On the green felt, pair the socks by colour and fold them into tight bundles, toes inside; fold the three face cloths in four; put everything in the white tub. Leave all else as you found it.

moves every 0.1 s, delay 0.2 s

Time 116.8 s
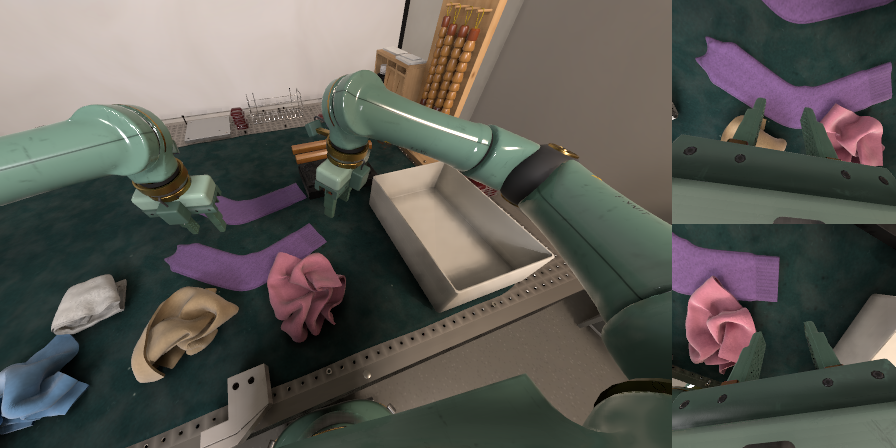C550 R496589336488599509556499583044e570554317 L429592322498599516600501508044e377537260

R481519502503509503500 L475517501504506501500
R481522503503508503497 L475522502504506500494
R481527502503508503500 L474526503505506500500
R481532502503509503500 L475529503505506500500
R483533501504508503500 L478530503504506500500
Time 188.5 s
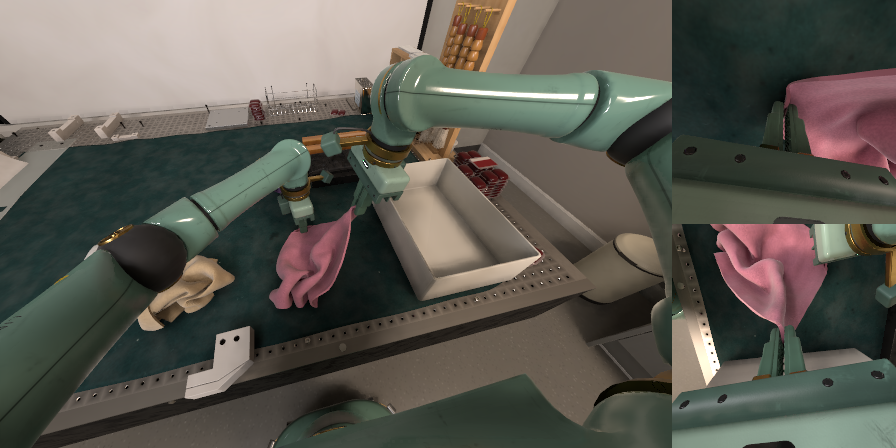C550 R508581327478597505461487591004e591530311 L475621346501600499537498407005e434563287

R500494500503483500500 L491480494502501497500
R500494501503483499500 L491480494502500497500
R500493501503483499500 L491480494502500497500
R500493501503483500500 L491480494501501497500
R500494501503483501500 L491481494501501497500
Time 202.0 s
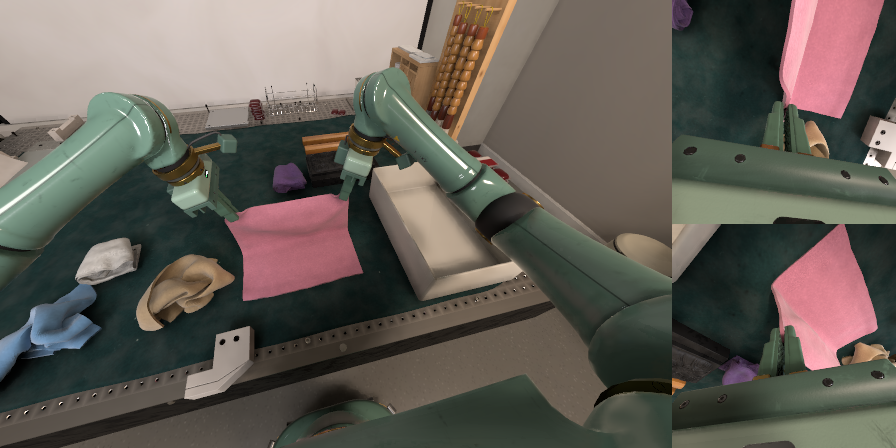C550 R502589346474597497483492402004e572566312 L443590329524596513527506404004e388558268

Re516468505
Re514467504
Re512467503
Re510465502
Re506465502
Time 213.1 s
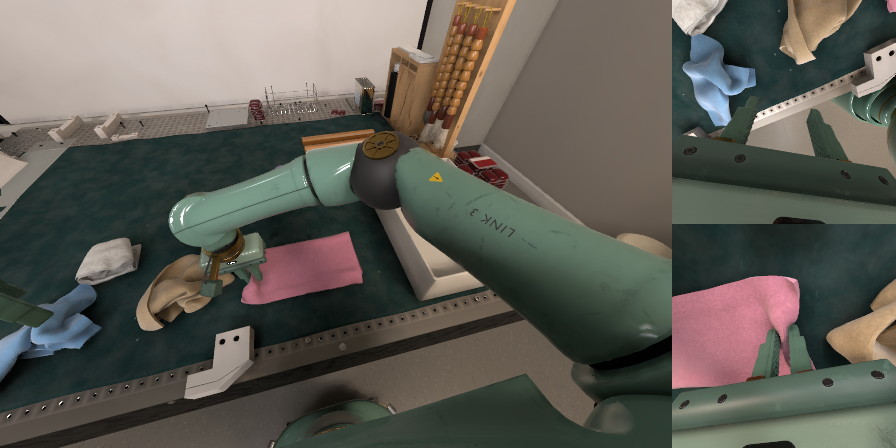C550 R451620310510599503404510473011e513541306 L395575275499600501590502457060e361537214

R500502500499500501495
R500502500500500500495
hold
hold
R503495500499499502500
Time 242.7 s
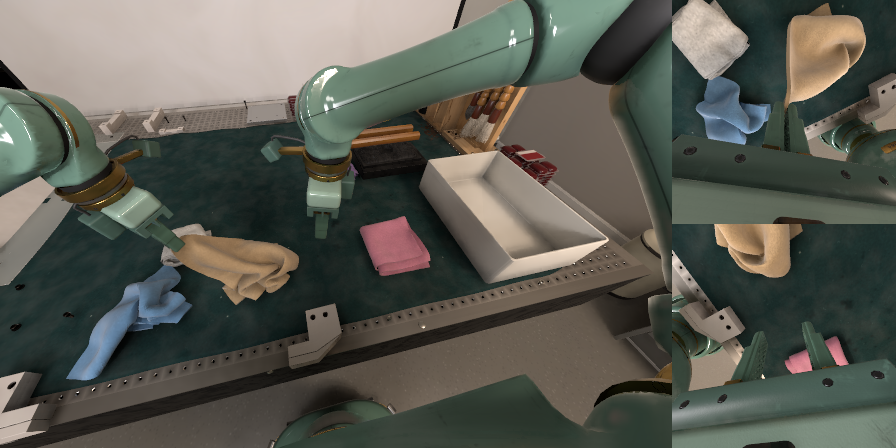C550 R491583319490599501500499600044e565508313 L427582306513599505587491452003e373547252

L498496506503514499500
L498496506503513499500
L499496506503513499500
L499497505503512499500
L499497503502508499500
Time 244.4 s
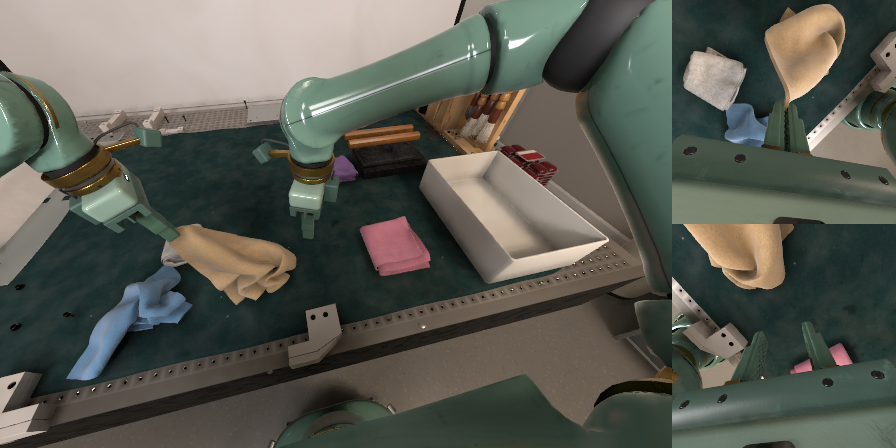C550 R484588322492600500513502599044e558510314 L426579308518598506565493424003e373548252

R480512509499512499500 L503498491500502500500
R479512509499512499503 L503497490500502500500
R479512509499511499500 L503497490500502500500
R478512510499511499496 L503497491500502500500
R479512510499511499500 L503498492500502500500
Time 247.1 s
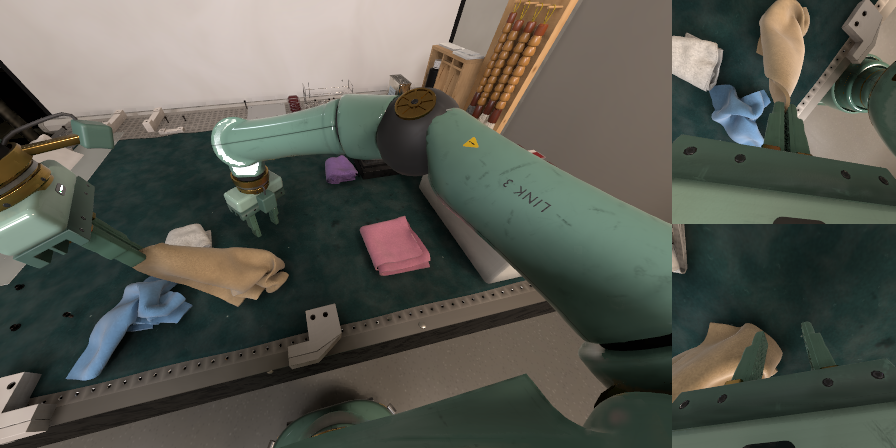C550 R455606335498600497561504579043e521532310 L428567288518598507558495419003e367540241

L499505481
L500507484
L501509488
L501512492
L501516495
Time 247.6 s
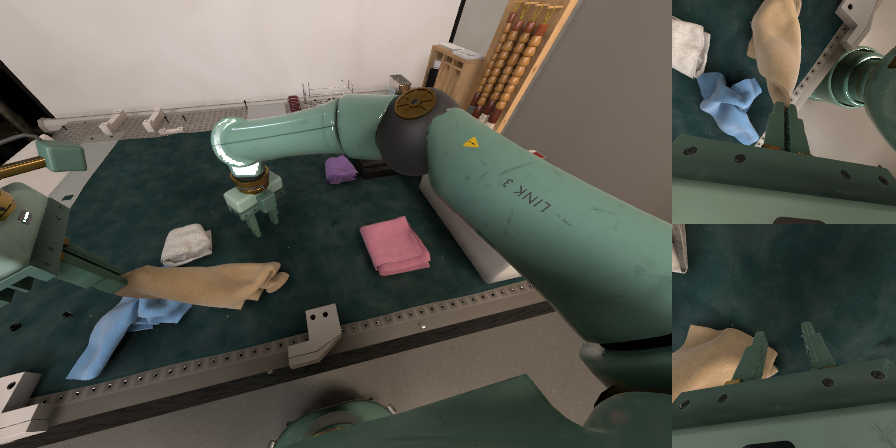C550 R455606335498600497561504579043e521532310 L428569279519598507558495419003e364540233

L501519496
L500521496
L499521496
L500514498
hold
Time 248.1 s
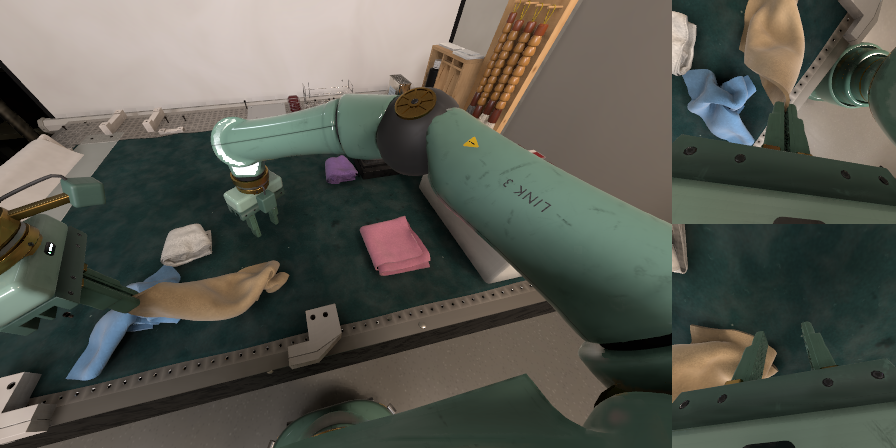C550 R455606335498600497561504579043e521532310 L428579277519598506558494419003e364545229

hold
L500499499
hold
hold
hold
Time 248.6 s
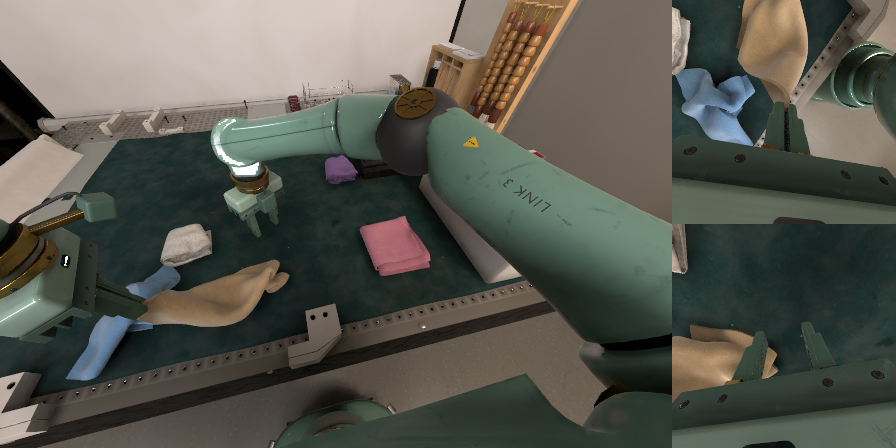C550 R455606335498600497561504579043e521532310 L428581277519598507558494419003e364545229

hold
R510495499503500502503 L502483503501496501500
R520491499505501504500 L503466507503492501500
R526489500506501506500 L505458509504491501500
R524490499506501506495 L504461509503490500500e504485516
R521490498506501505500 L503464510503489500500e504483515
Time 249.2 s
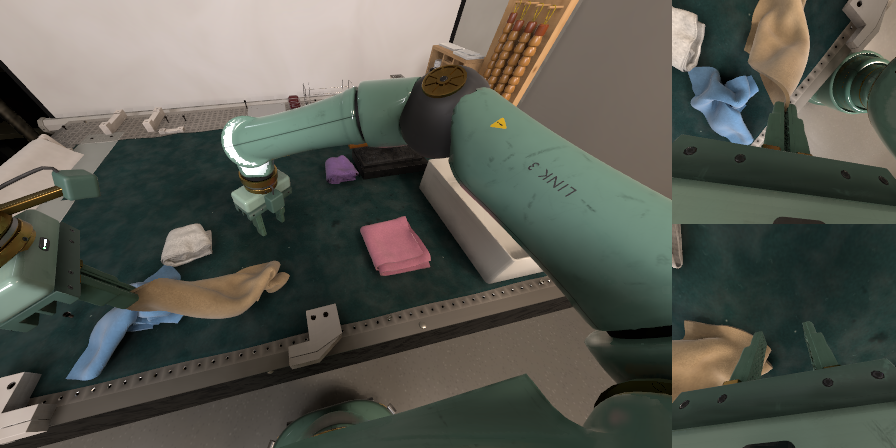C550 R461603335493600503562502579046e531526314 L428570279517598511565498424003e364540233

R519490497506501505500 L503466511503489500500e504482514
R516491496505501505500 L503467512503489500500
R513492496505501505500 L504470513503489499500
R511493496505501505500 L504473513503488499500
R510493495505501504500 L504476513503488498500
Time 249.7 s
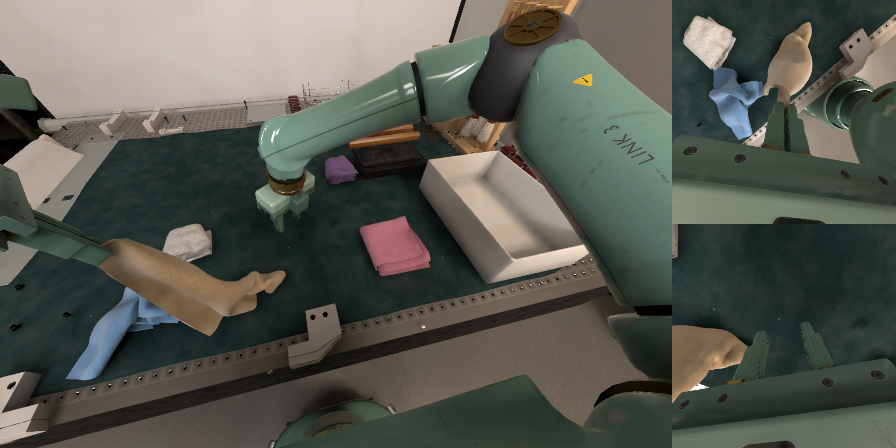C550 R470599334483598514563500577041e546517316 L430553285514597519579501438003e367530240

R509493494504500504503 L504477513503487498500
R508493493504500504497e512487497 L504479514503487498500
R508493493504501505500 L504479515503487498500
R508493493504501505500 L504480515503487497500
R508494493504500504500 L505481515503486497500
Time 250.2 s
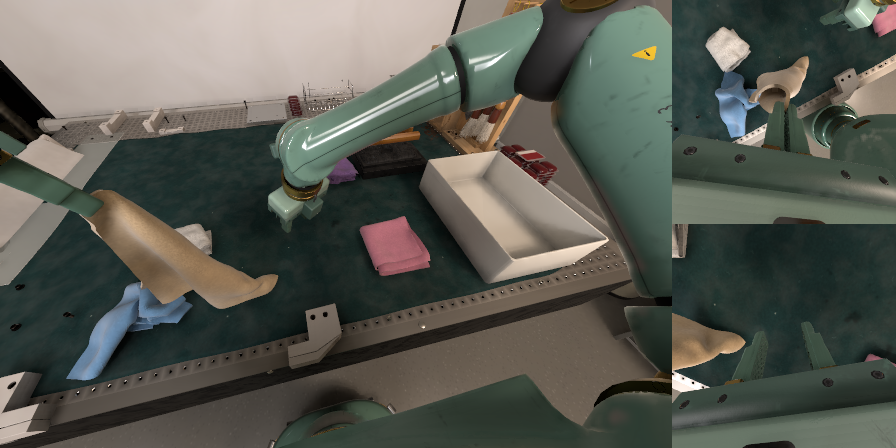C550 R475595331475594522564499577038e554511315 L432541293512596527591500458003e370522245

R508494494504500504500 L505482516502486497500
R507495493504501504500 L505483516502486497500
R506495493504501504500 L504484517503486496500
R504496493504500504503 L504484518503486496500
R503496493504500505500 L505486518502486496500
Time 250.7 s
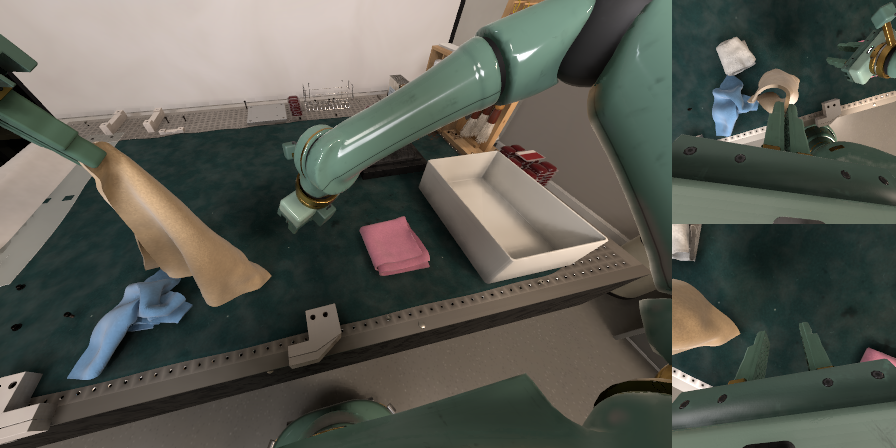C550 R478593327468590529565499576038e560508314 L434532302510594533598496482003e374515250

R503496492504500505496 L505488518502486496500
R503496492504500504500 L505490518502487496500
R502497492504500504500 L504492518502487495500e509497511
R500497493504500504500e504501500 L504493518502487495500
R500498493504500504500e502501500 L505494520502487496500
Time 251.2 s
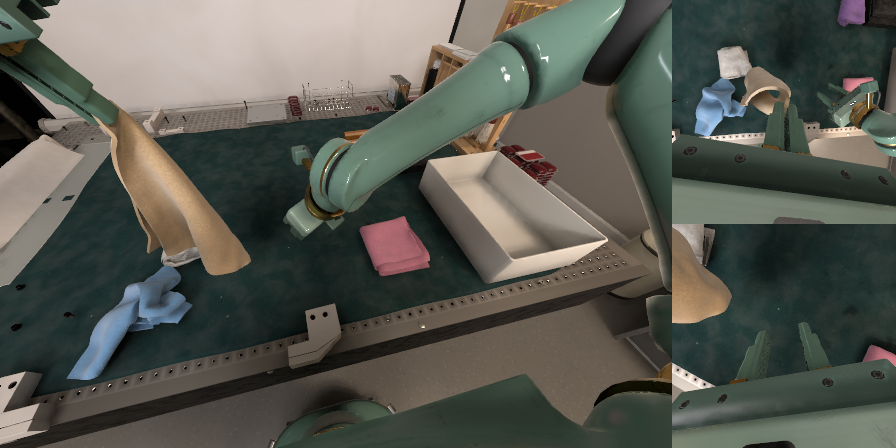C550 R480591324461585535565498576036e564508314 L437527312509592538599488506003e379511255

R500497493504500504500 L505493520502487496500
R501497492503500504500 L505494521502487496500
R500497493503500505500 L505495523502487496500
R499498493504500505500 L505496524502487496500
R498499493504500504500 L505496524501487496500
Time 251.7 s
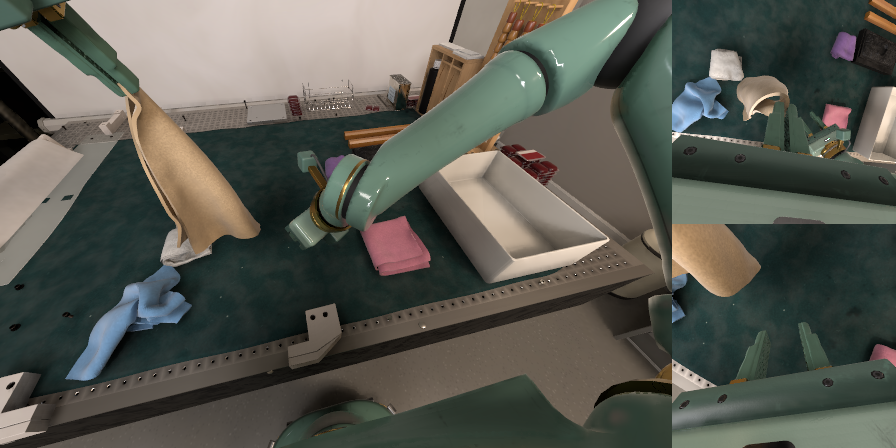C550 R480589320455580541565498576036e566510314 L439523323506591542594481528003e385508260

R498498492503500504500 L505495524501487496500
R497497493503500504500 L506496525502487496500
R497498493503500504500 L506497526502487496500
R496498493503499504500 L505498524502488496500
R498498495502499503500 L503499515501493497500
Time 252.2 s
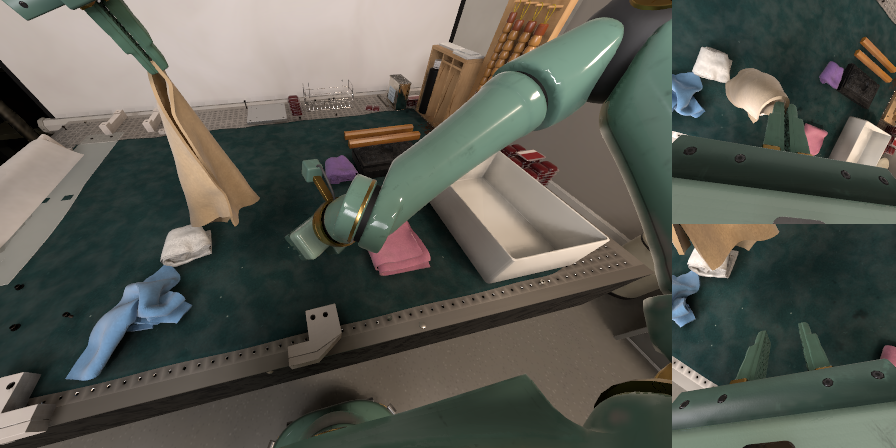C550 R479588317449573545566499575036e566513315 L442522336502590544583474549003e393505267

R499499498
hold
hold
L500499500500499500500
hold
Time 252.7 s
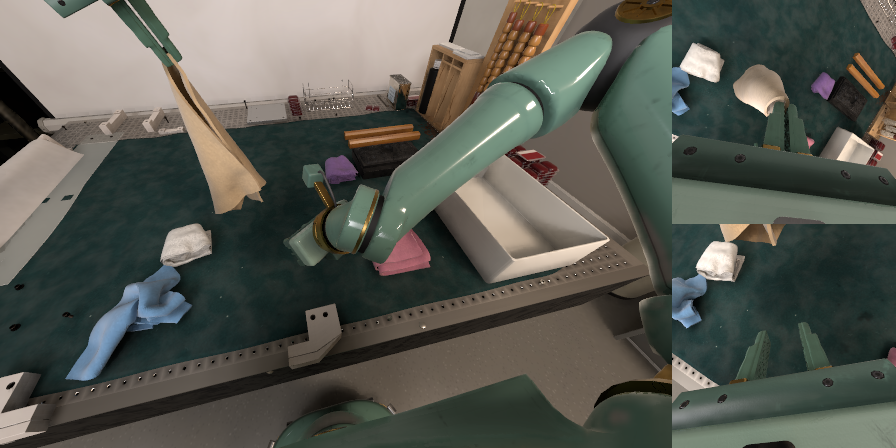C550 R478588315447571546565499576036e567515315 L443521340502589545579471554003e395505269

hold
R500499499
hold
hold
hold
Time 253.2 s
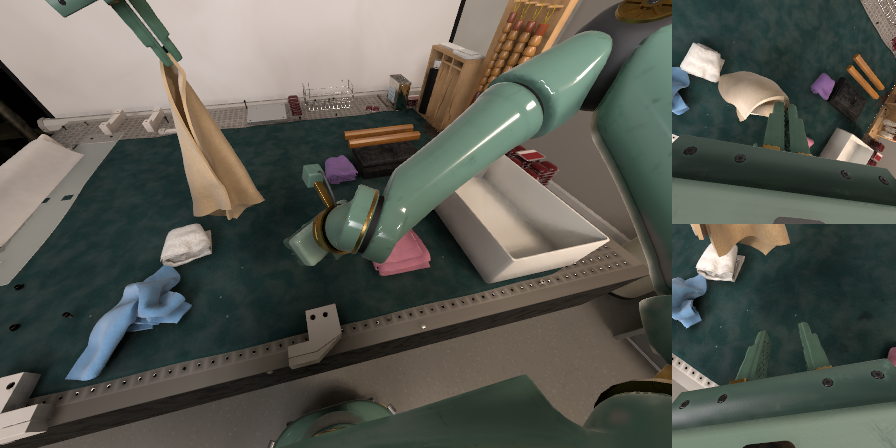C550 R478588315447571546565499576036e567515315 L443521340501589545579471554003e396505269

L500500499
hold
hold
hold
hold
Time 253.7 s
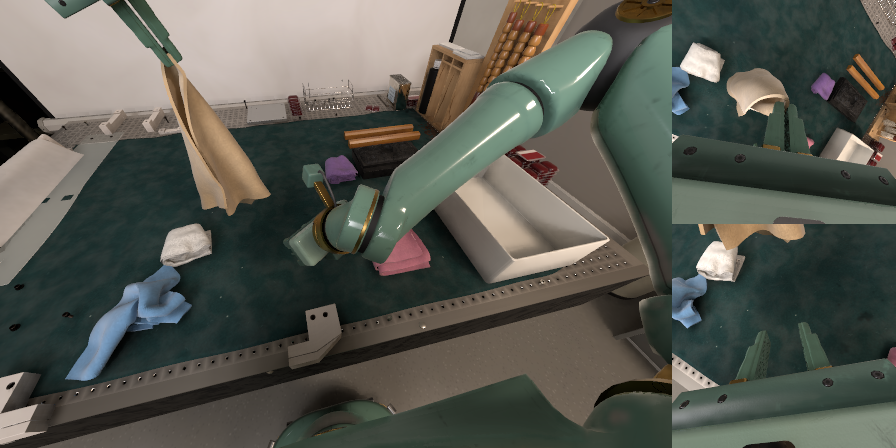C550 R478588315447571546565499576036e567515315 L443522340502589545579471554003e395505269

hold
hold
hold
hold
hold
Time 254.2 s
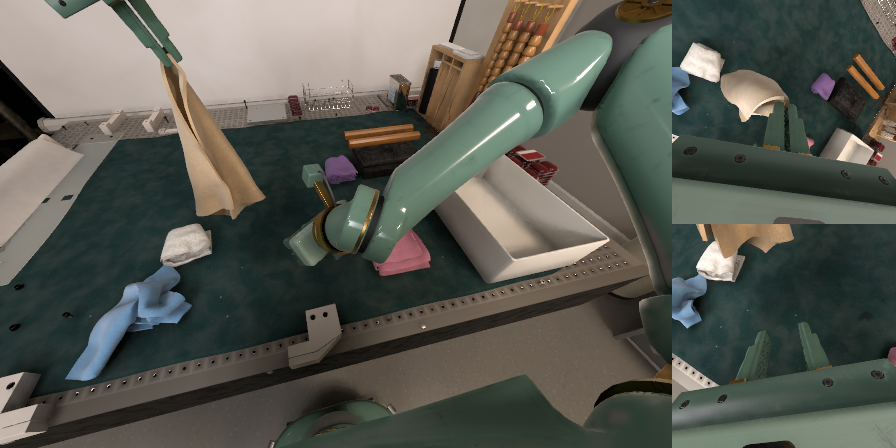C550 R478588315447571546565499576036e567515315 L443522340501589545579471554003e395505269

hold
hold
hold
hold
hold
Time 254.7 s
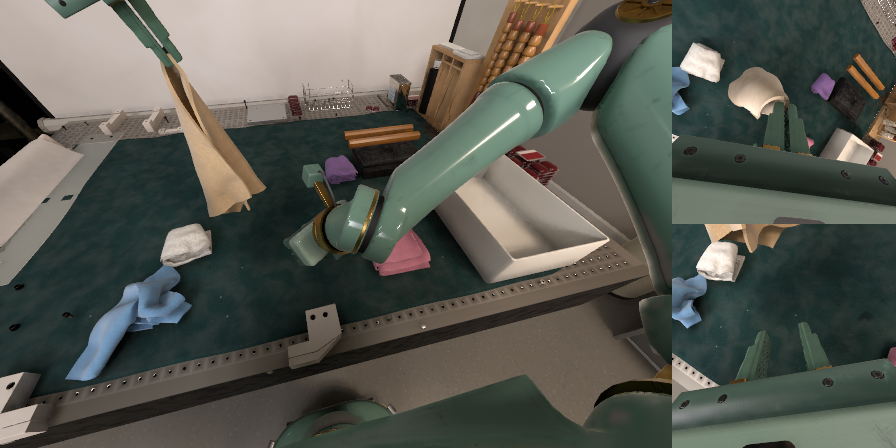C550 R478588315447571546565499576036e567515315 L443522340501589545579471554003e395505269

hold
hold
hold
hold
hold
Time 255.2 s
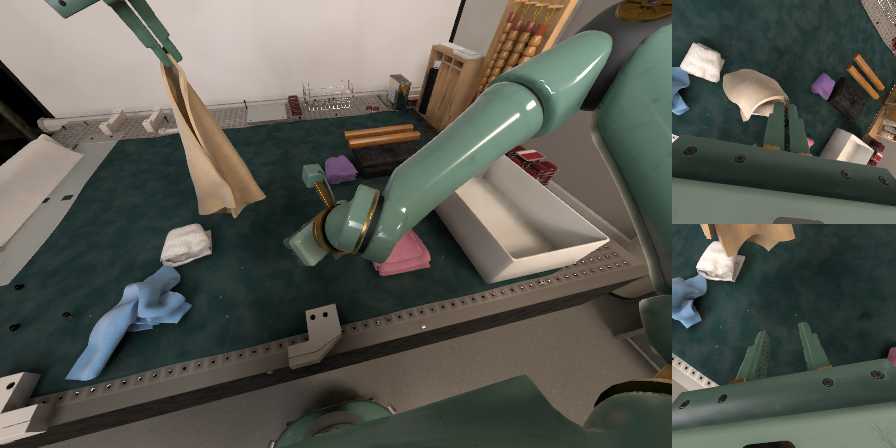C550 R478588315447571546565499576036e567515315 L443522340501589545579471554003e395505269

hold
hold
hold
hold
hold
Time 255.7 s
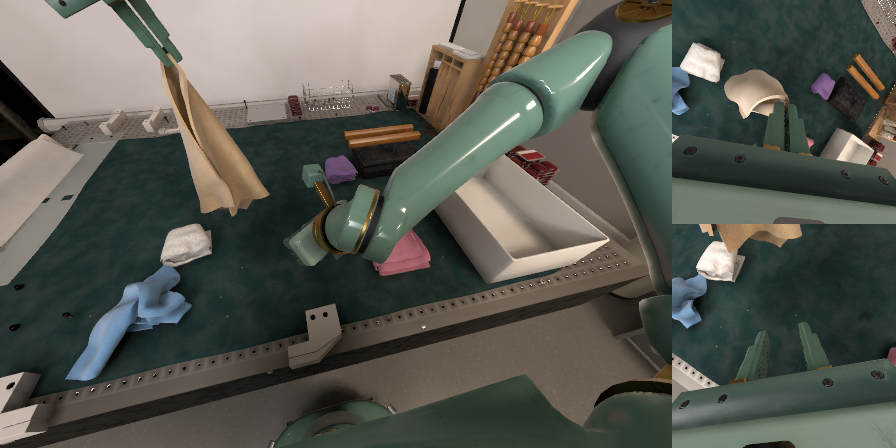C550 R478588315447571546565499576036e567515315 L443522340501589545579471554003e395505269

hold
hold
hold
hold
hold
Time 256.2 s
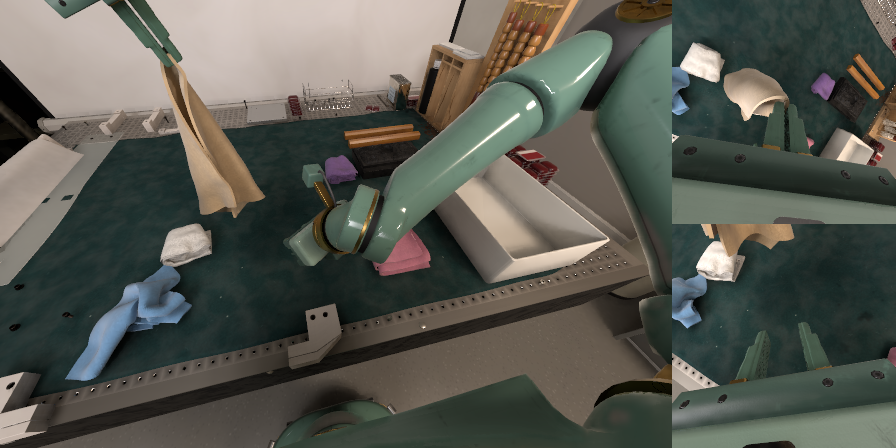C550 R478588315447571546565499576036e567515315 L443522340501589545579471554003e395505269

hold
hold
hold
hold
hold
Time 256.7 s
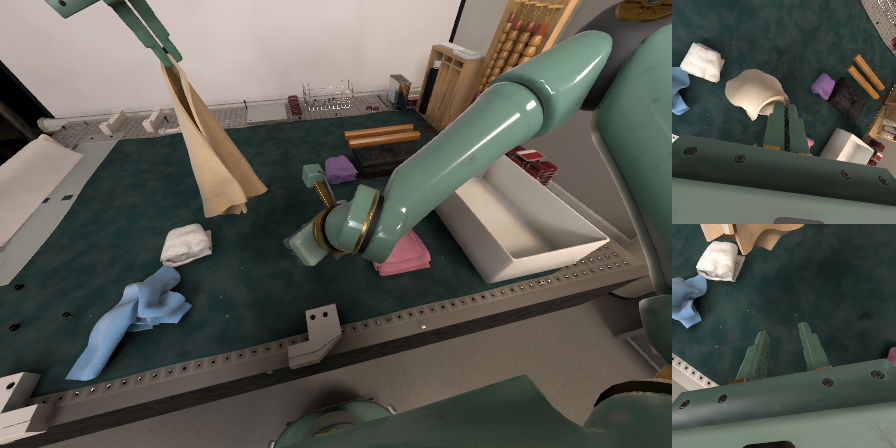C550 R478588315447571546565499576036e567515315 L443522340501589545579471554003e395505269

hold
hold
hold
hold
hold
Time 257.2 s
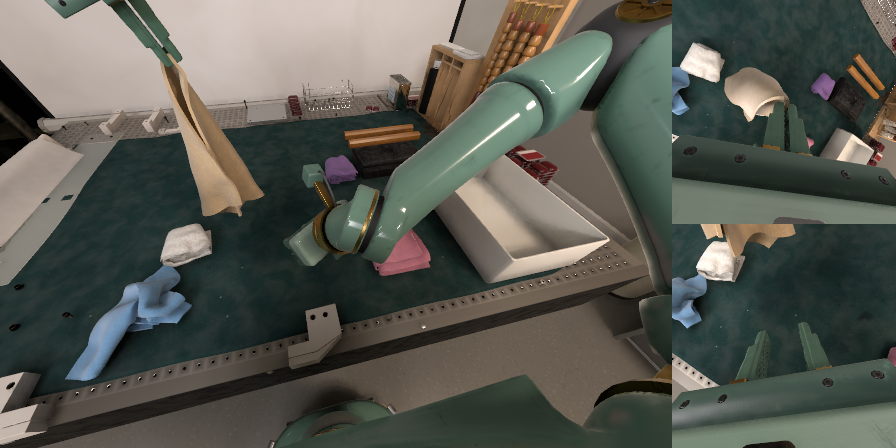C550 R478588315447571546565499576036e567515315 L443522340501589545579471554003e395505269

hold
hold
hold
hold
hold
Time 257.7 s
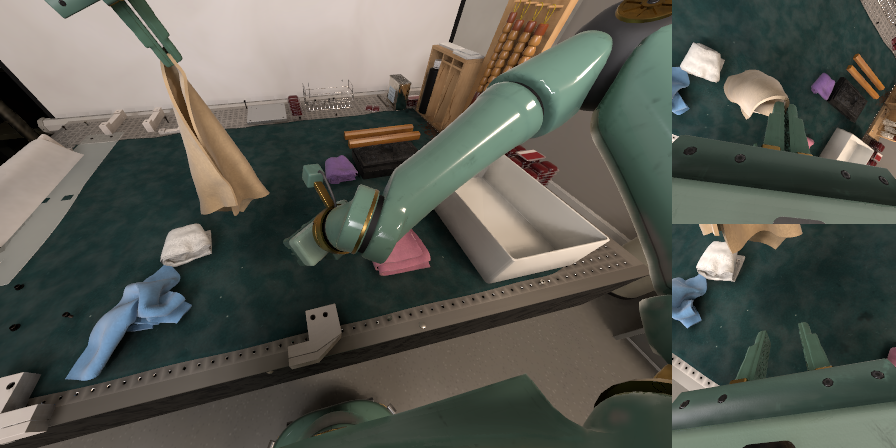C550 R478588315447571546565499576036e567515315 L443522340501589545579471554003e395505269

hold
hold
hold
hold
hold
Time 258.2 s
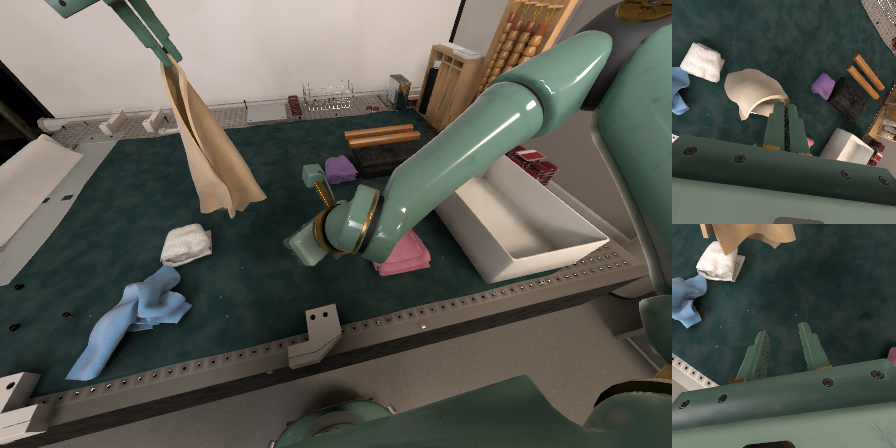C550 R478588315447571546565499576036e567515315 L443522340501589545579471554003e395505269

hold
hold
hold
hold
hold
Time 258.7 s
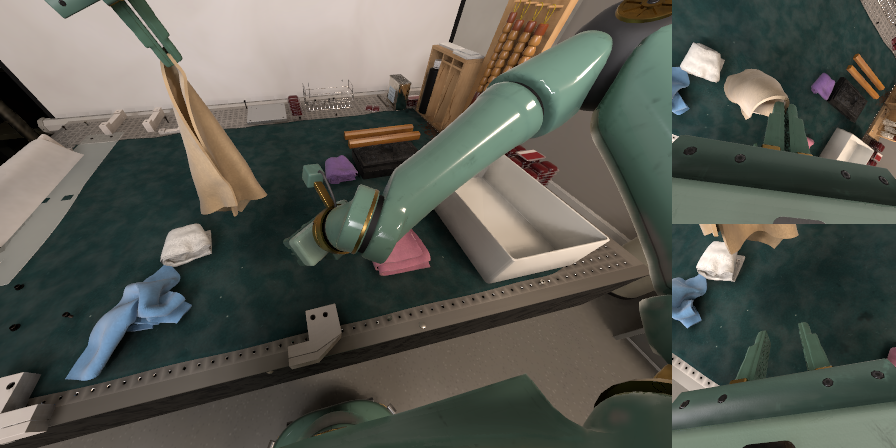C550 R478588315447571546565499576036e567515315 L443522340501589545579471554003e395505269

hold
hold
hold
hold
hold
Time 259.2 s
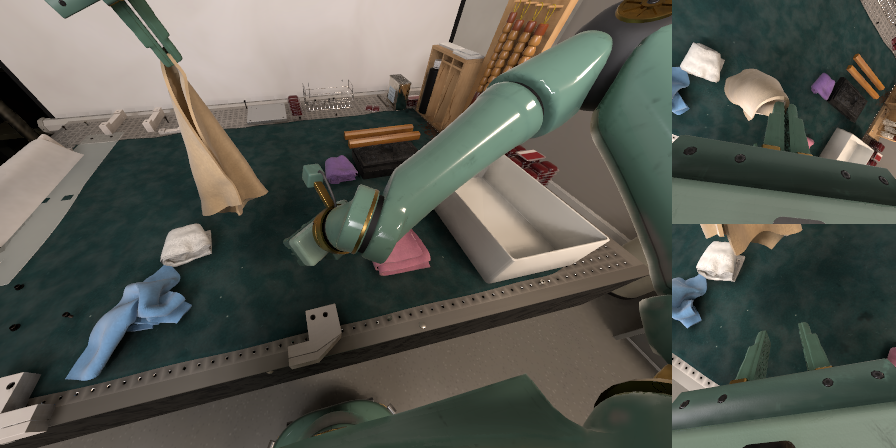C550 R478588315447571546565499576036e567515315 L443522340501589545579471554003e395505269

hold
hold
hold
hold
hold
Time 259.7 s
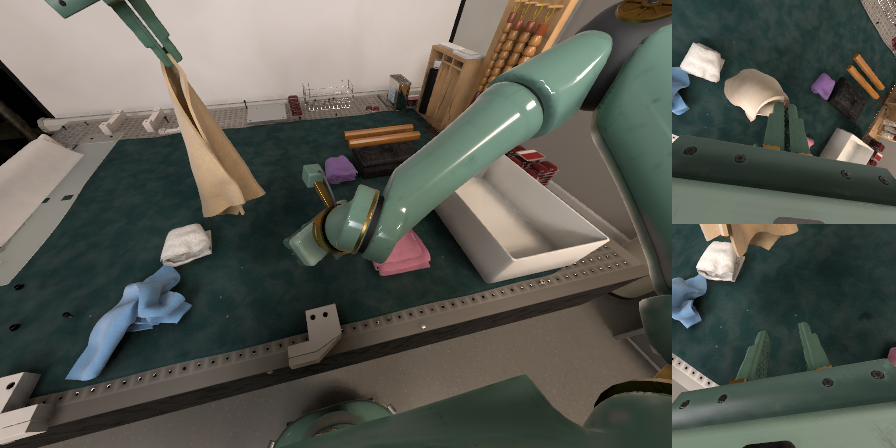C550 R478588315447571546565499576036e567515315 L443522340501589545579471554003e395505269

hold
hold
hold
hold
hold
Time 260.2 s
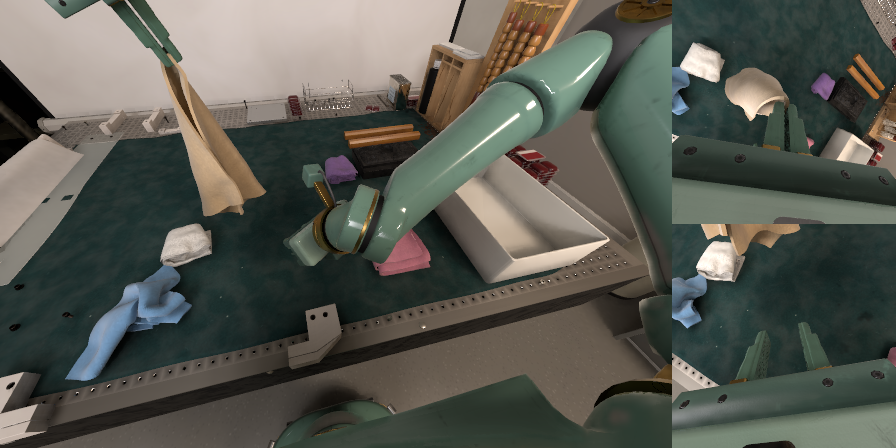C550 R478588315447571546565499576036e567515315 L443522340501589545579471554003e395505269

hold
hold
hold
hold
hold
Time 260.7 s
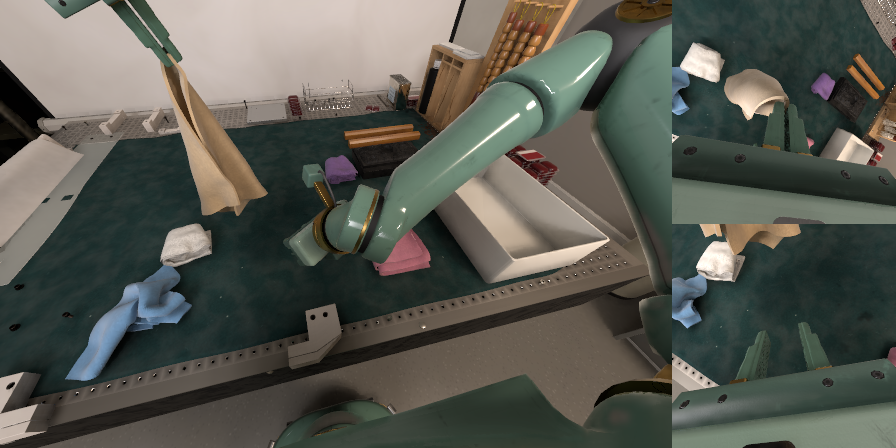C550 R478588315447571546565499576036e567515315 L443522340501589545579471554003e395505269

hold
hold
hold
hold
hold
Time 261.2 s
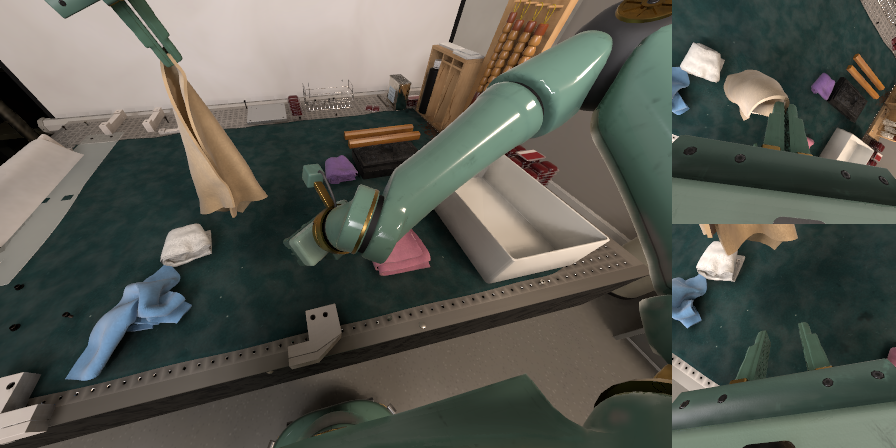C550 R478588315447571546565499576036e567515315 L443522340501589545579471554003e395505269

hold
hold
hold
hold
hold
hold
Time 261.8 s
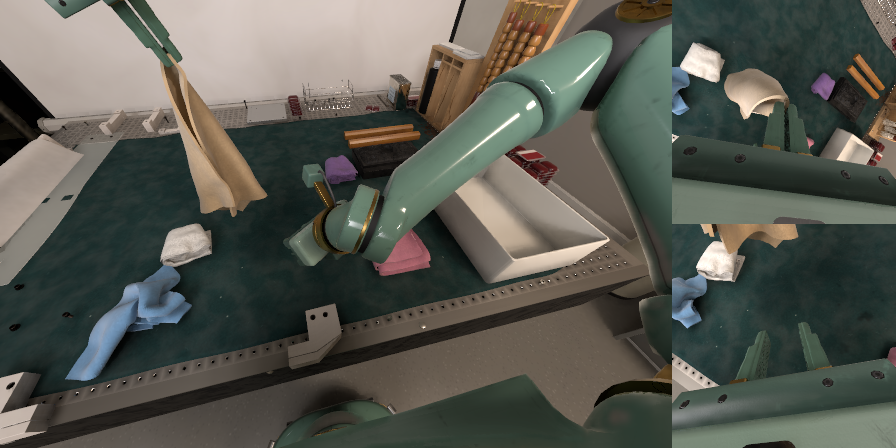C550 R478588315447571546565499576036e567515315 L443522340501589545579471554003e395505269

hold
hold
hold
hold
hold
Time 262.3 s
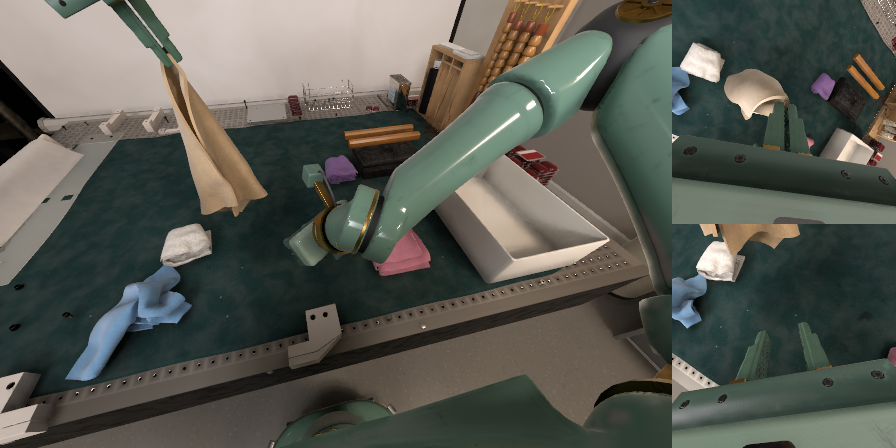C550 R478588315447571546565499576036e567515315 L443522340501589545579471554003e395505269

hold
hold
hold
hold
hold
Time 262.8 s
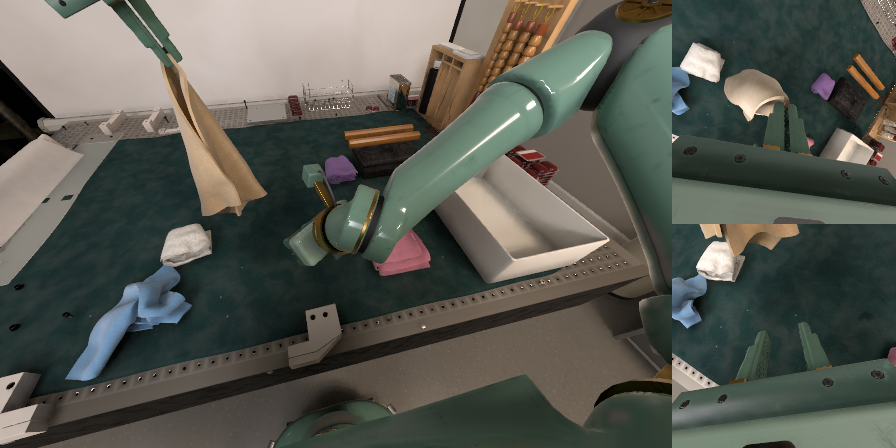C550 R478588315447571546565499576036e567515315 L443522340501589545579471554003e395505269

hold
hold
hold
hold
hold
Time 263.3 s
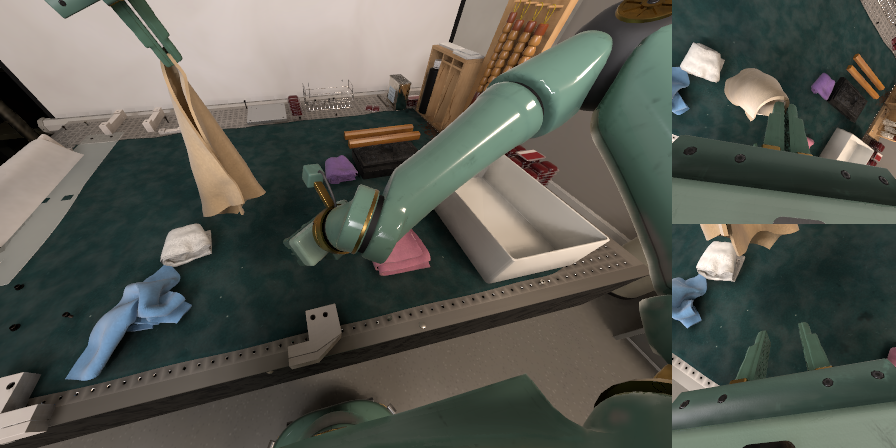C550 R478588315447571546565499576036e567515315 L443522340501589545579471554003e395505269

R493497499502503502503
R486495499505506504500
R483494498506508505496 L500499499
R483494498505508505500
R484495499505508505500e470504500
R484496499505507505500e471502499
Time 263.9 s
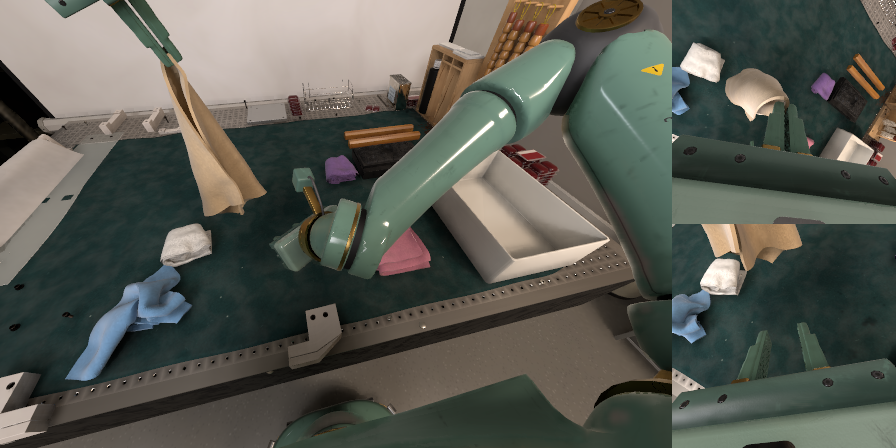C550 R472586315448565556572499569033e557517317 L443522340501589545579471554003e396505269

R483495499505507505500e471504498
R482495499505508504500
R483495500505508504503
R484495500505507504500
R484495500505508504495
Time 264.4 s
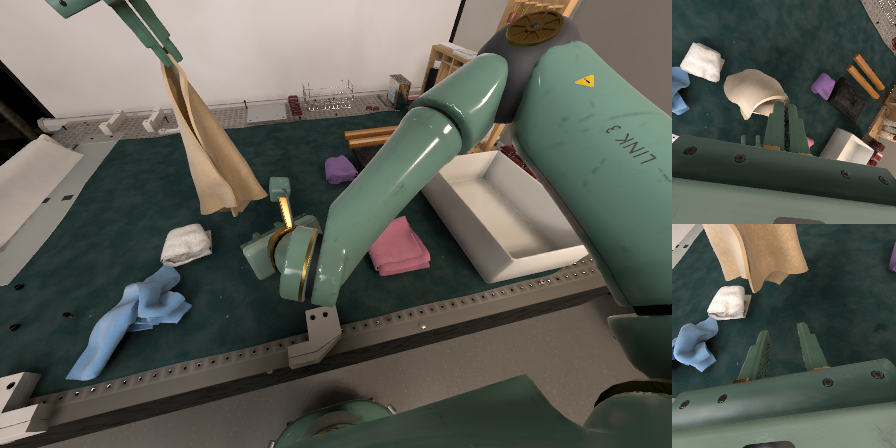C550 R463584315452555568581499558036e542519315 L443522340501589545579471554003e396505269

R483495501506508503494
R481496501506508503500
R481496501505508503500
R481497501505509502500e472512490
R483497501505508502500e477518492
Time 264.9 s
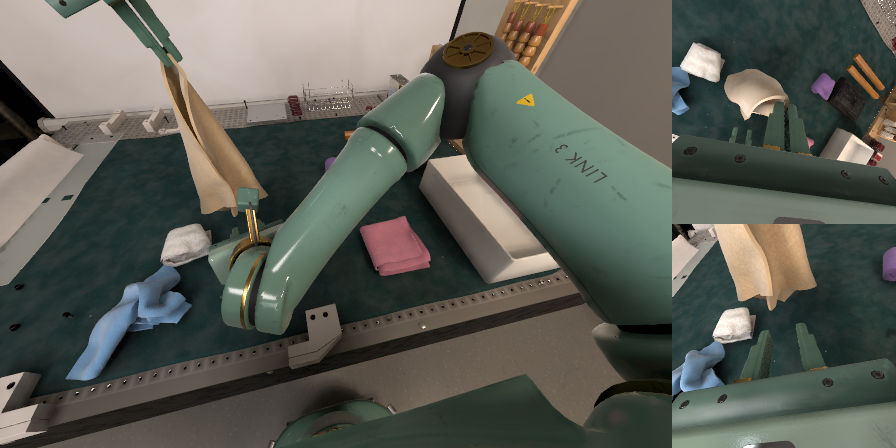C550 R453582316459546579589500546030e527522311 L443522340501589545579471554003e396505269

R489498500504505501500e487514496
R496499499
hold
hold
hold
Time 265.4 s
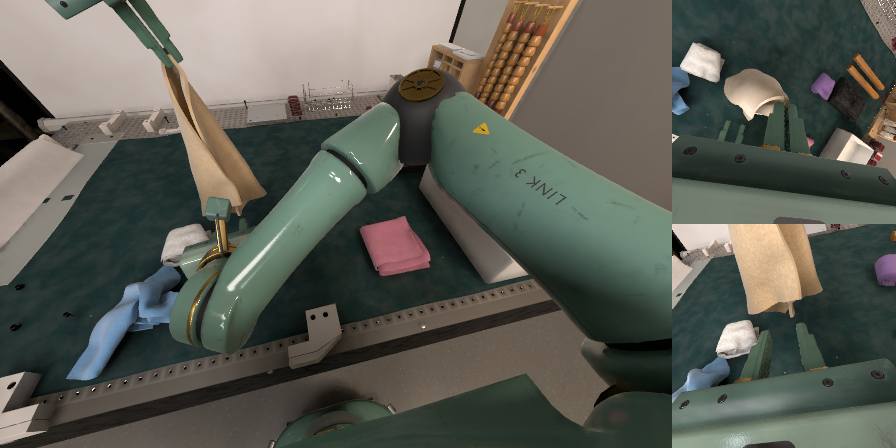C550 R448582316465541584592499538030e520528309 L443522340502589545579471554003e395505269

hold
hold
hold
hold
R505500504502500502500e506505504
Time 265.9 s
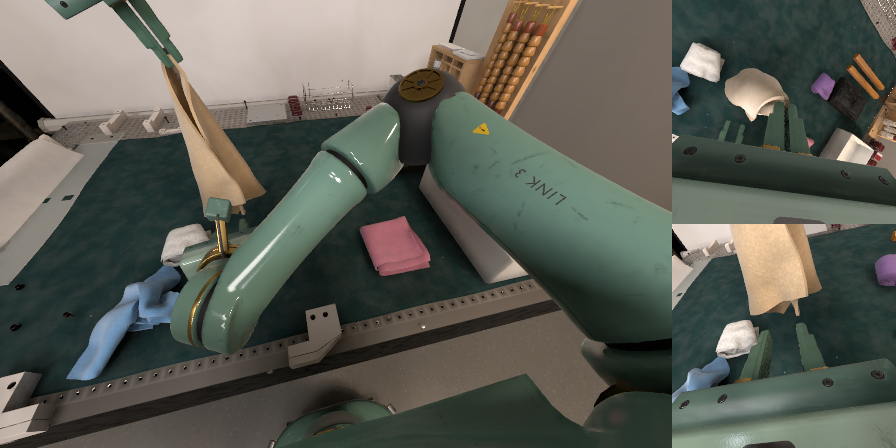C550 R448582316465541584592499539030e520528309 L443522340502589545579471554003e395505269

R508501507505500503500e510511507
R509502509506500503500e509513506
R507501509506500502500e508512505
R505501509505500501500e507513504
R502502509504500501500e507513504
